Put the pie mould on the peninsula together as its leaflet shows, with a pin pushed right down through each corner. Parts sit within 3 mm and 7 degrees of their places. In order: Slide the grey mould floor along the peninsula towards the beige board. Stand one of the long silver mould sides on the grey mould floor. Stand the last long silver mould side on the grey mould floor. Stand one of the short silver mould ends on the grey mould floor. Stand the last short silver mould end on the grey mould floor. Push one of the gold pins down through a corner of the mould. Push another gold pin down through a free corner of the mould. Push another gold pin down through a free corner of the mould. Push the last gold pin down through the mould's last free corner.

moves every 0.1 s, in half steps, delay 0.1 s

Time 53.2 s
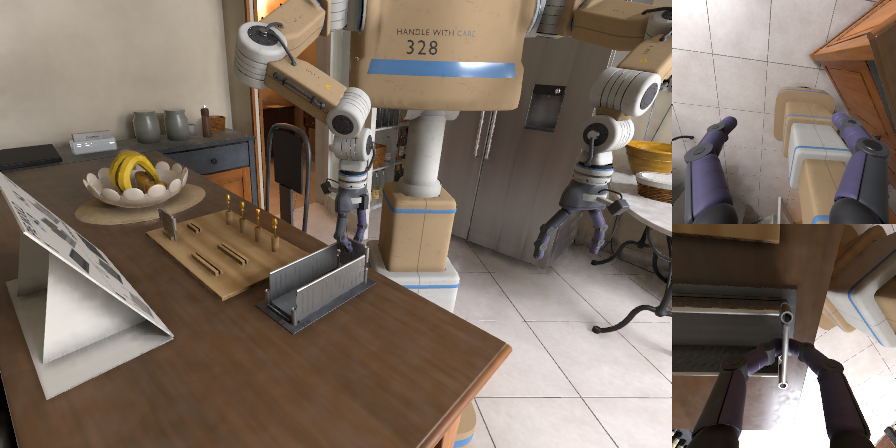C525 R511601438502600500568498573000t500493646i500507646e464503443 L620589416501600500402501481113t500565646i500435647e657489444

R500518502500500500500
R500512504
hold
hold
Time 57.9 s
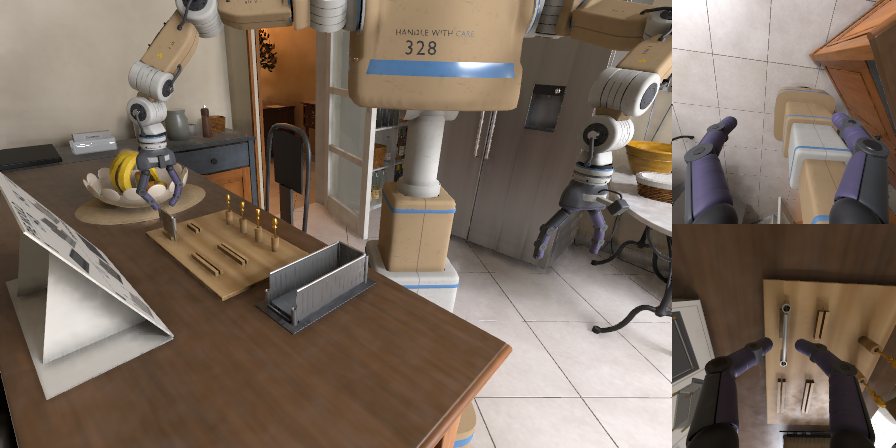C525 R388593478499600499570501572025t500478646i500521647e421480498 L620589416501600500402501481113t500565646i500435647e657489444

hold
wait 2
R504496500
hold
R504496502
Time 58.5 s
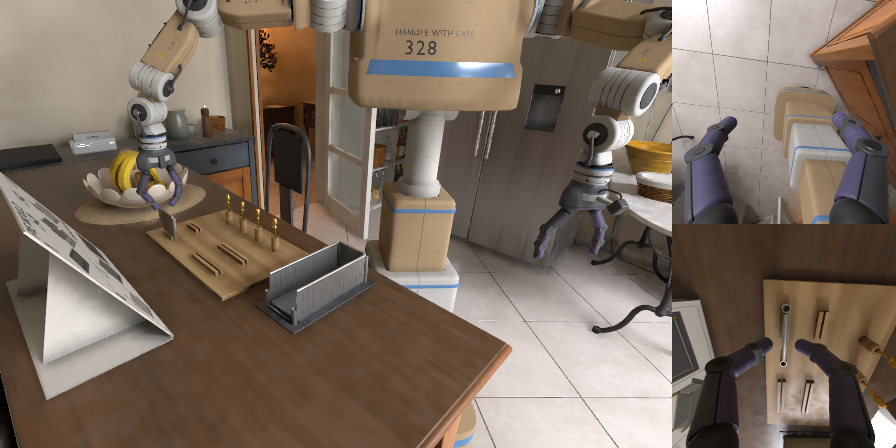C525 R388593478499600499570501572025t500478646i500521647e421479498 L620589416501600500402501481113t500565646i500435647e657489444

hold
hold
R502512502t500505500i500495500
R502526504
R504536504t500505500i500495500
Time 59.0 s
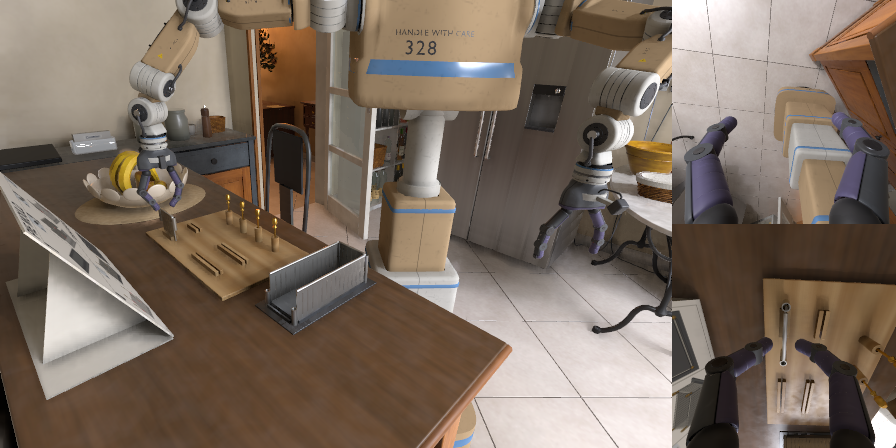C525 R389594478499600499570501572024t500479646i500520647e421480497 L620589416501600500402501481113t500565646i500435647e657489444

R502536502t500505500i500495500
R502530502t500505500i500495500
R504520502t500505500i500495500
R504508502t500505500i500495500
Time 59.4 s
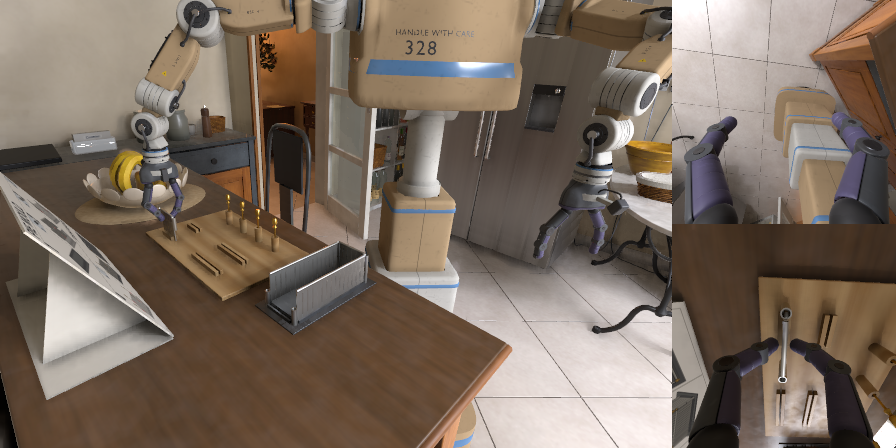C525 R389602478499600500570501572011t500486646i500514647e423486492 L620589416501600500402501481113t500565646i500435647e657489444

Rt500505500i500495500
Rt500505500i500494500
Rt500505500i500494500
Rt500505497i500491496
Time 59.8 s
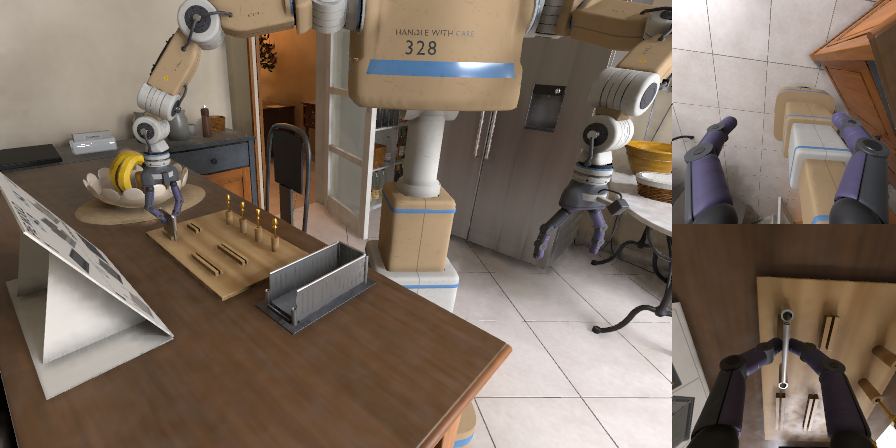C525 R389604478499600499570501572001t500492646i500509647e423487492 L620589416501600500402501481113t500565646i500435647e657489444

Rt500511494i500483491
Rt500515490i500476485
Rt500515492i500478487
Rt500516492i500477487
R502494502
R502478502500502500500
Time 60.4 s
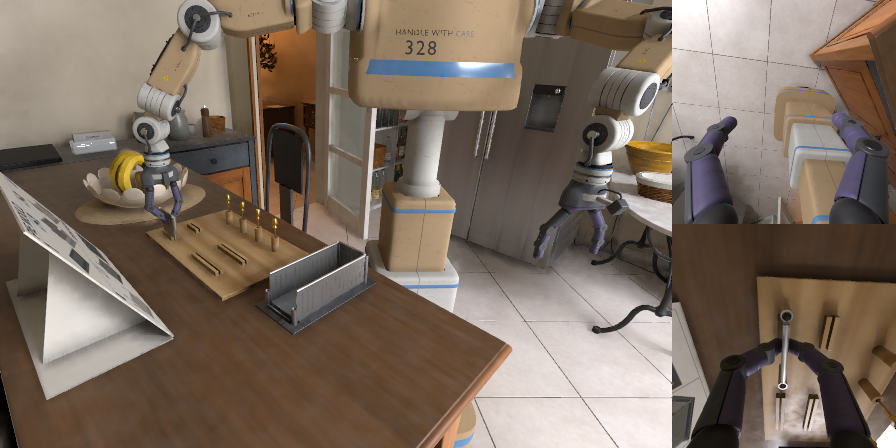C525 R389604478499600499570501572000t500493645i500507646e423487492 L620589416501600500402501481113t500565646i500435647e657489444

R502458500
R502436502
R502426502
R504432504
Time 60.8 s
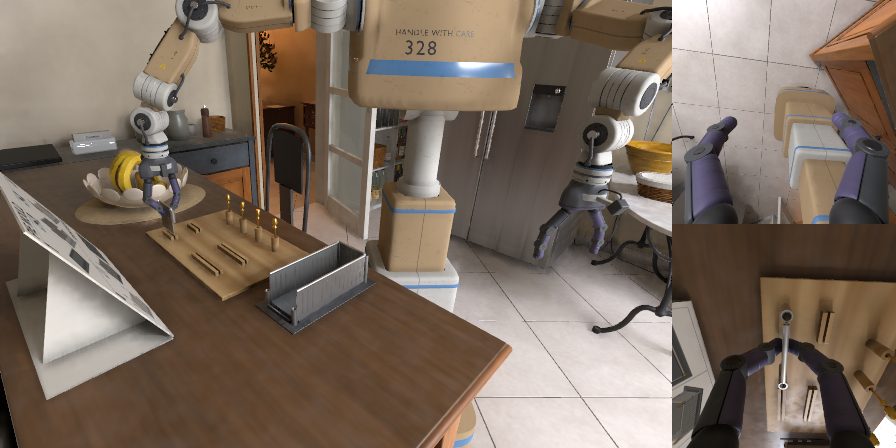C525 R389596478498600499570502571000t500493645i500507646e422481496 L620589416501600500402501481113t500565646i500435647e657489444

R504448504
R504470504
hold
hold
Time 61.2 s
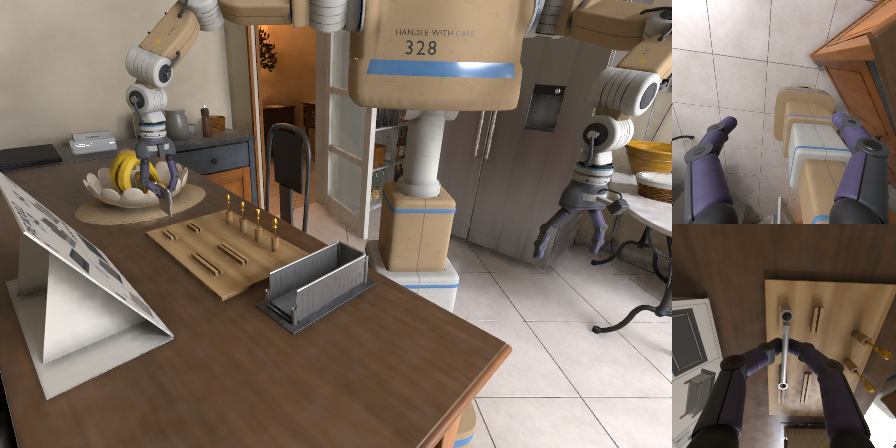C525 R389586478498600499570502571000t500493645i500507646e421475503 L620589416501600500402501481113t500565646i500435647e657489444

hold
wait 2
R502496504
hold
hold
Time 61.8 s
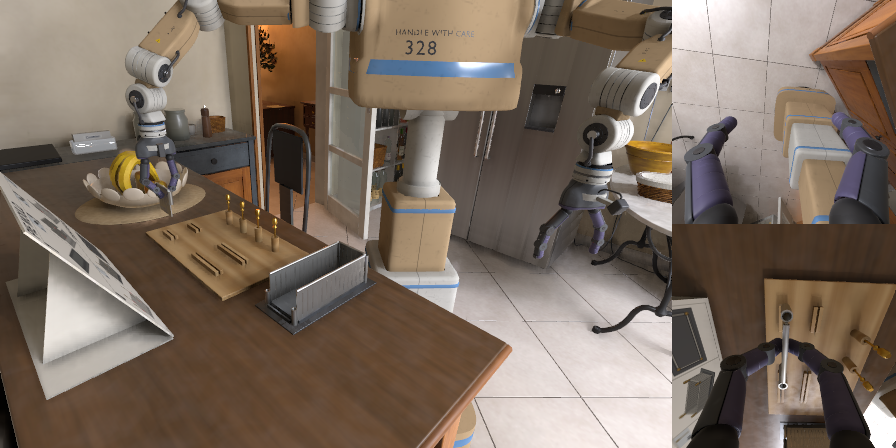C525 R389586478499600499570501571000t500493645i500507646e421475503 L620589416501600500402501481113t500565646i500435647e657489444

hold
R518490488
R535484471
R555484451500498500500
R569488438
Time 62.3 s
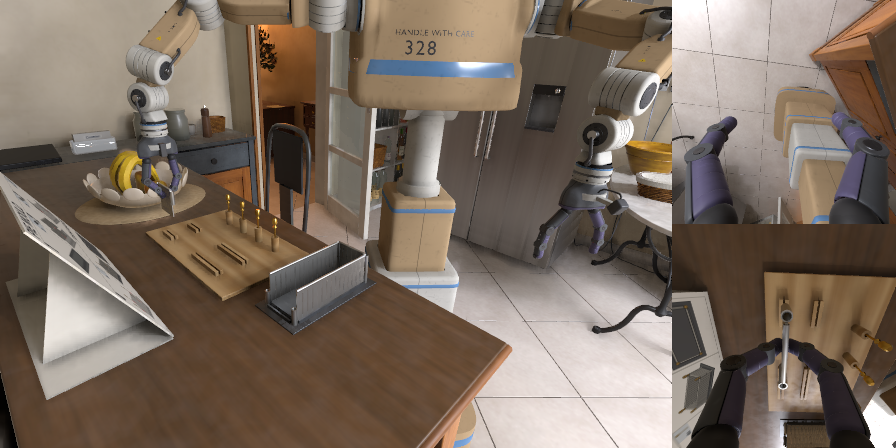C525 R392585475499600499570501571000t500493645i500507646e421475504 L620589416501600500402501481113t500565646i500435647e657489444

R580492428
R584494426
R584494426
R582494426
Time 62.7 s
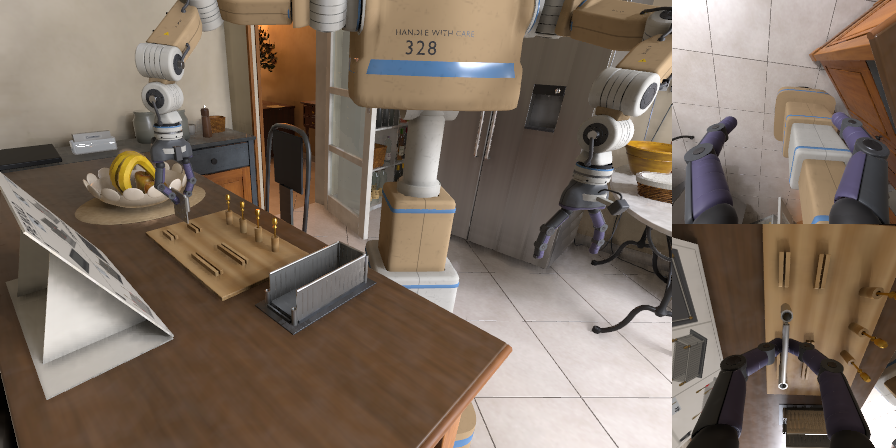C525 R408583461499600500570501572000t500493645i500507646e421476499 L620589416501600500402501481113t500565646i500435647e657489444

R580496426502500498500
R580498426
R578498426
R578498428
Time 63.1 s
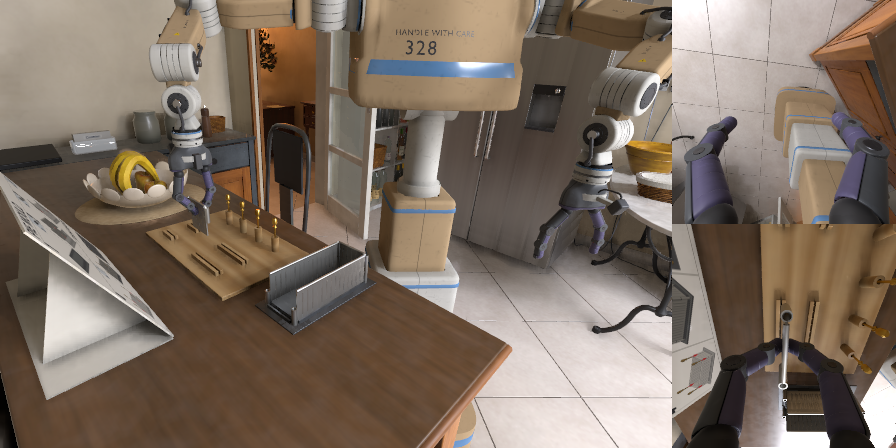C525 R424583445499600500570500572000t500493645i500507646e423481488 L620589416501600500402501481113t500565646i500435647e657489444

R580496426500498500500
R578498428
R582498426
R582496428
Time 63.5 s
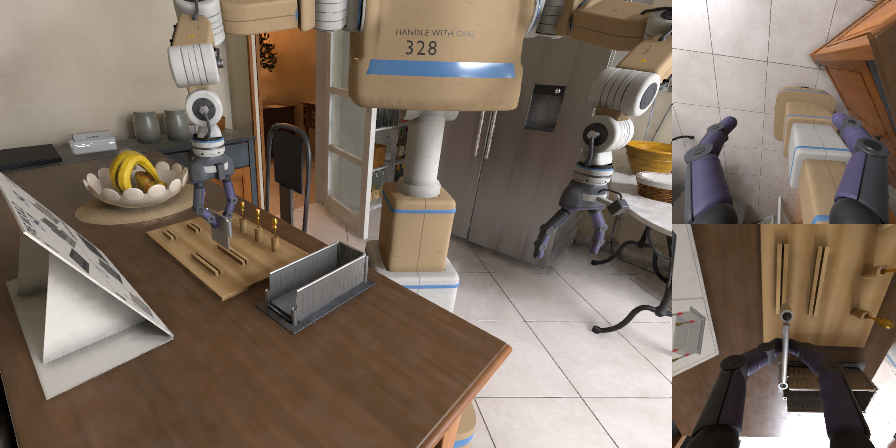C525 R441584429500600501569500572000t500493645i500507646e429486472 L620589416501600500402501481113t500565646i500435647e657489444

R580494430
R580494430e564508421
R582496428500498498500
R579500432
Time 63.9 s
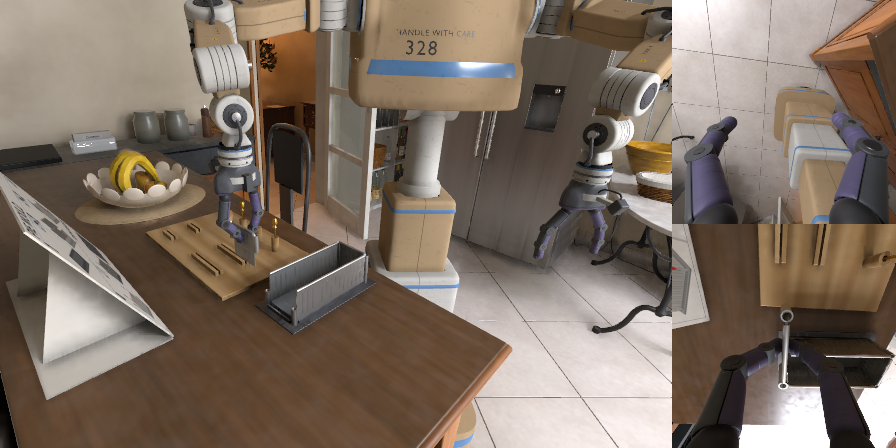C525 R458584413500600501569499572000t500493645i500507646e440490456 L620589416501600500402501481113t500565646i500435647e657489444

R571516442
R559530453
R533538473
R510536492
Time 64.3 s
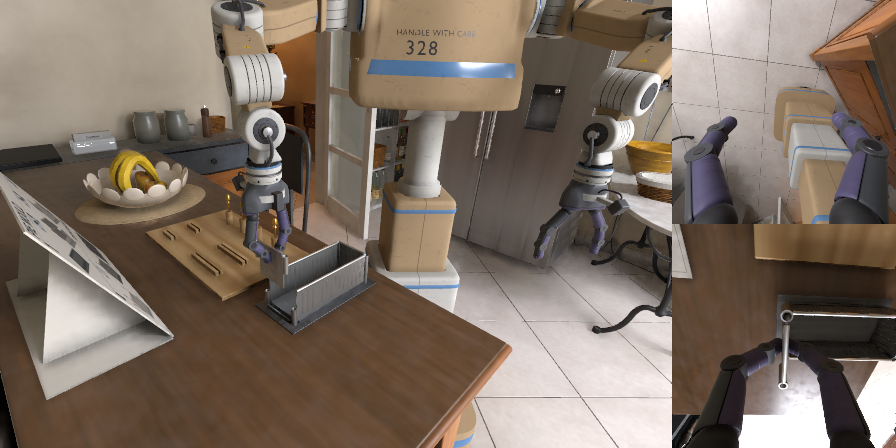C525 R473587400501600502569498573000t500493645i500507646e457493443 L620589416501600500402501481113t500565646i500435647e657489444

R500526502
R500512504
hold
hold
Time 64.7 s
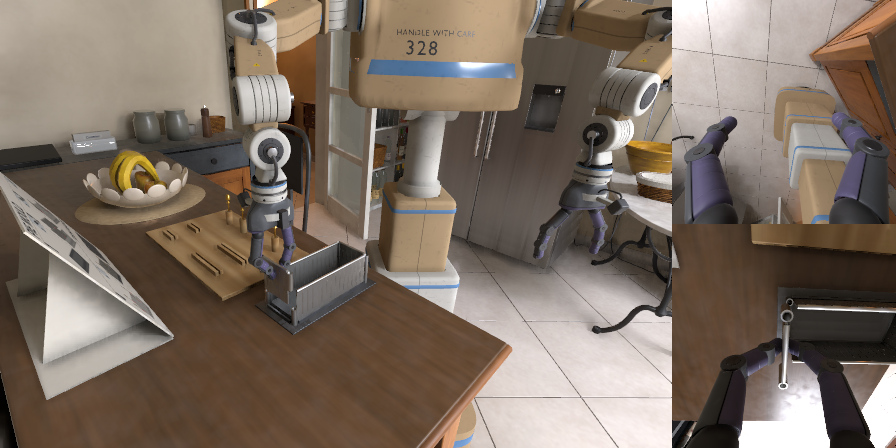C525 R474593398501600501569498573000t500493645i500507646e461496442 L620589416501600500402501481113t500565646i500435647e657489444

R502496504
hold
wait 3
R500496506
hold
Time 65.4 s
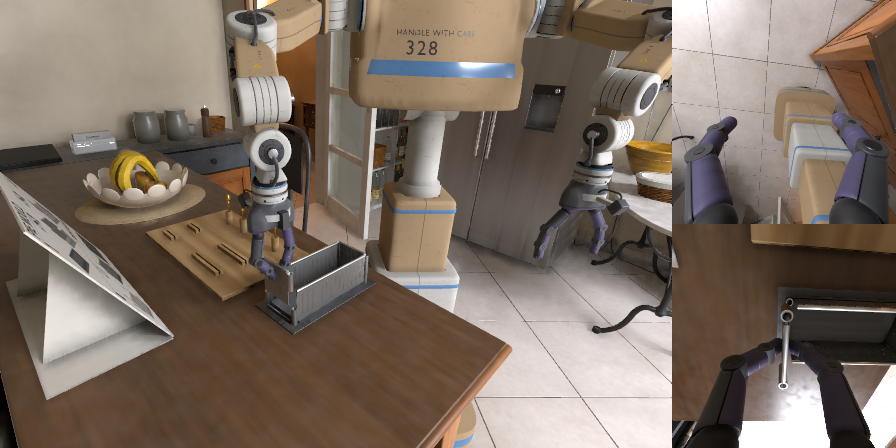C525 R474594398501600501569499573000t500493645i500507646e461497442 L620589416501600500402501481113t500565646i500435647e657489444

hold
R502494504
hold
R504500504
R504512508
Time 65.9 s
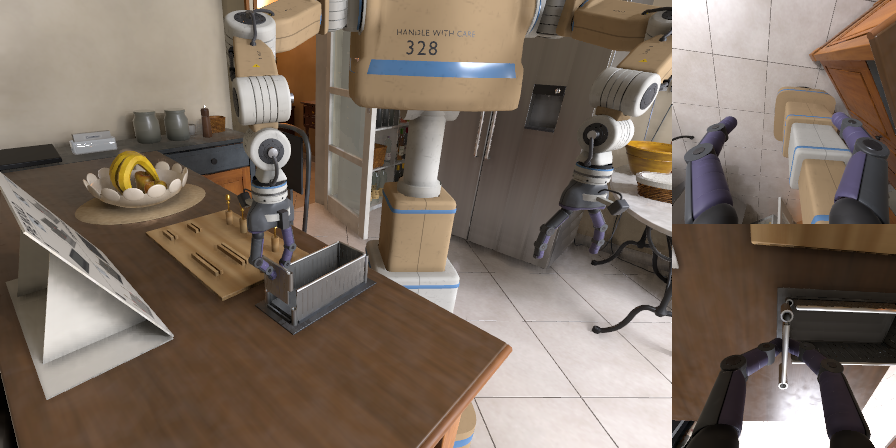C525 R474594398501600501569499573000t500493645i500507646e460496442 L620589416501600500402501481113t500565646i500435647e657489444

R506520510
R508522510
R508520508
R504520508
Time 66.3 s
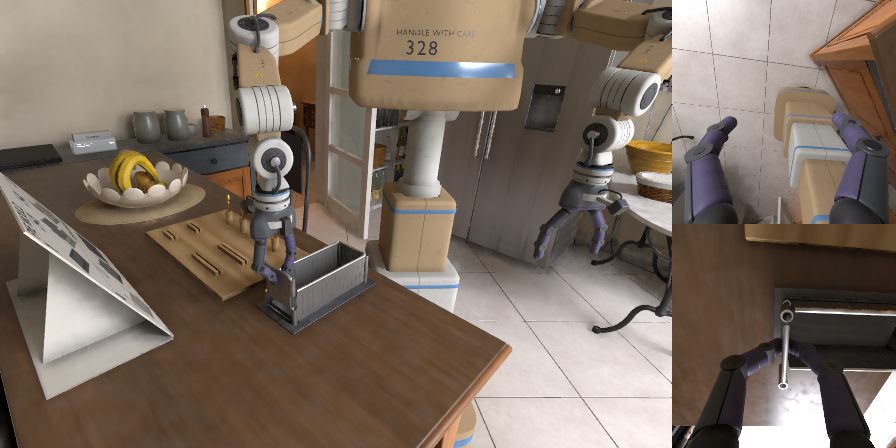C525 R475598399501600501569499573000t500493645i500507646e462499442 L620589416501600500402501481113t500565646i500435647e657489444

R504520506
R502518504
R502516504
R502514504
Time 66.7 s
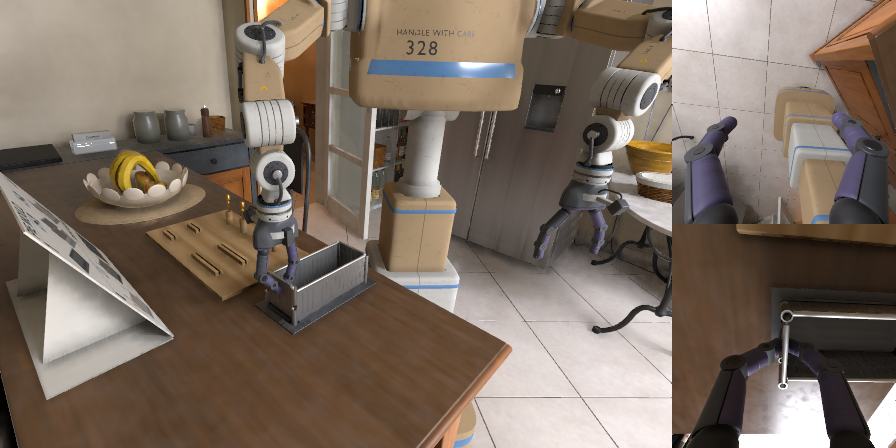C525 R475603400501600501569499573000t500493645i500507646e465502442 L620589416501600500402501481113t500565646i500435647e657489444

R502510504
hold
R502500506
hold
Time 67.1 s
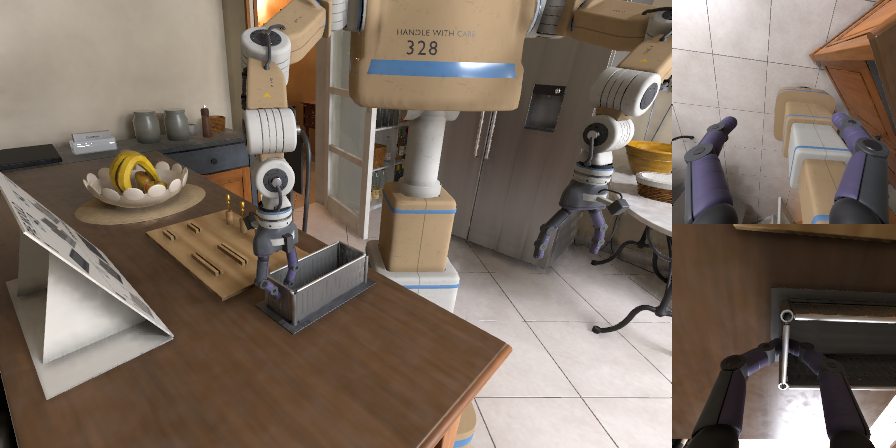C525 R475605400501600501569499573000t500493645i500507646e467504442 L620589416501600500402501481113t500565646i500435647e657489444

hold
Rt500508497i500488495
R500498506t500499500i500499500
Rt500498500i500502500
Rt500496500i500504500
Rt500490500i500510500
Rt500485500i500515500
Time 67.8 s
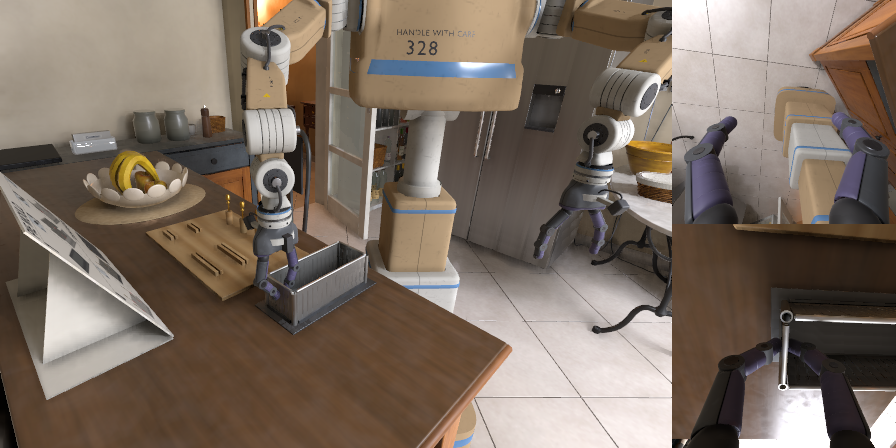C525 R475606400501600501569499573002t500491646i500509647e466504442 L620589416501600500402501481113t500565646i500435647e657489444

R502494504t500489500i500511500
R502494504500500498500t500495500
R502494504t500497500i500504500
R502478504
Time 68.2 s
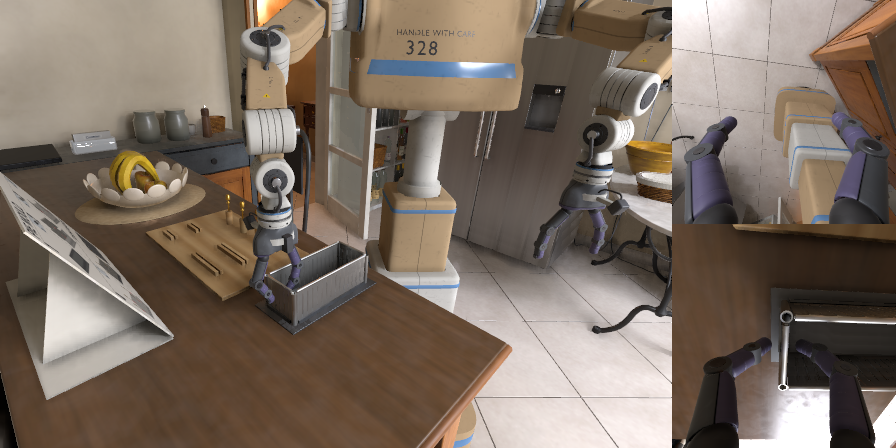C525 R475606400501600501568498573028t500477646i500522647e466504442 L620589416501600500402501481113t500565646i500435647e657489444

R502456504
R500428508
R498408518
R491424550
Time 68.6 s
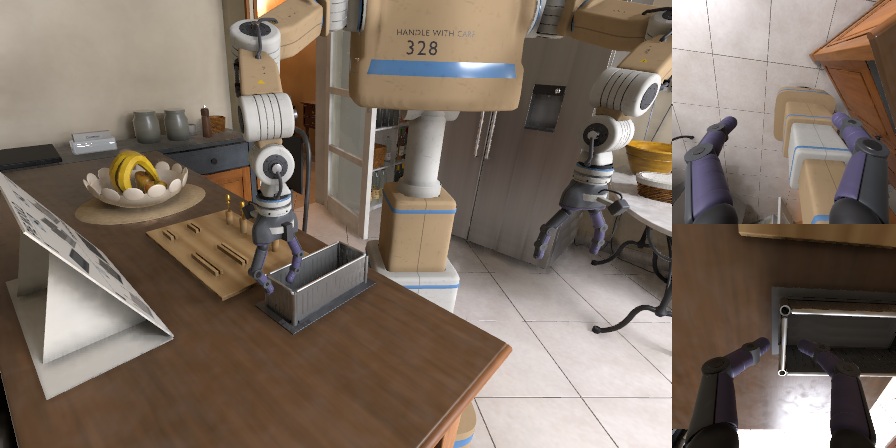C525 R475598400501600501569498573032t500475646i500524647e461499443 L620589416501600500402501481113t500565646i500435647e657489444

R486456586500500502500
R480482608
R481494612
R479498615e443488561
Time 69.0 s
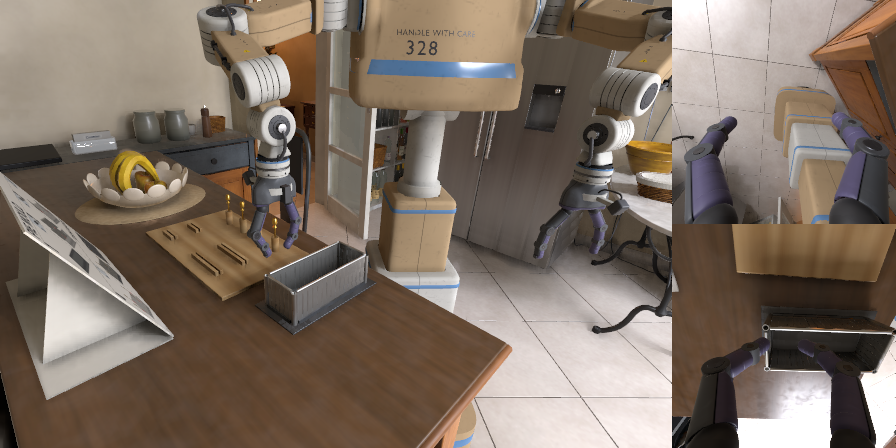C525 R472587415500600500569500573032t500475646i500524647e444494453 L620589416501600500402501481113t500565646i500435647e657489444

R479496617502500500500
R481494616
R483494616500500500500
R482496610
